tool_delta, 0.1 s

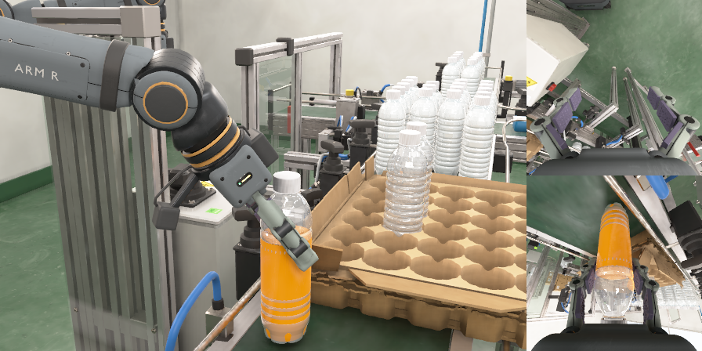R 31 267 576, 54 82 21, -36 0 93, 53. L -252 211 1251, 0 100 0, -36 0 93, 106. Camera 1194, 0 30 95, 100 0 0

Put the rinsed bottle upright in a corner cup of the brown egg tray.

R498500496500500500492 L500500500500500500500
